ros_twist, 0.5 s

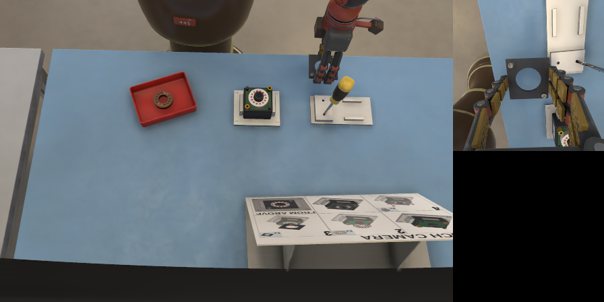R 318 378 86, 1 1 -100, 100 7 1, 67. Base. Camera 934 203 1029, -35 -3 -94, -13 99 1

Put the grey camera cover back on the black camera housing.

twist: {linear: {x: 0.124, y: -0.204, z: 0.045}, angular: {x: -0.01, y: 0.01, z: 0.06}}
gripper: {position: 0.057}
cmd_vel: {linear: {x: 0.000, y: 0.000}, angular: {z: 0.000}}
